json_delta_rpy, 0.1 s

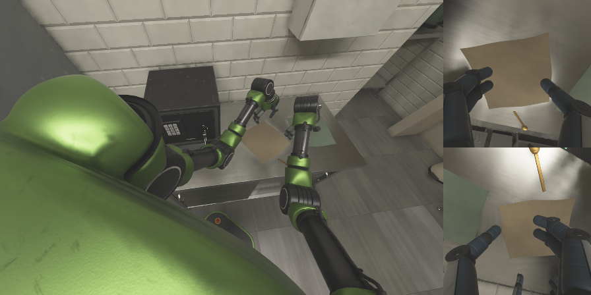R 678 23 1050, 0 0 -100, -95 30 0, 49, tips 0 -34 146, 12 33 146, -12 33 146. L 695 199 1029, 0 -1 -100, 85 -53 0, 74, tips 0 45 145, 12 -45 147, -12 -45 147. Camera 90 42 1670, 41 31 -86, 61 -80 0

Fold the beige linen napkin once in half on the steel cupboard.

{"right": {"grip": 0.40}, "left": {"position": {"x": 8.7, "y": 7.8, "z": 4.3}, "rotation": {"roll": 0.0, "pitch": 0.0, "yaw": 3.1}, "grip": 0.45, "thumb": {"thumb_x": 0.0, "thumb_y": 1.5, "thumb_z": -0.1}, "index": {"index_x": 0.0, "index_y": -1.8, "index_z": -0.1}, "middle": {"middle_x": 0.0, "middle_y": -1.8, "middle_z": -0.1}}}
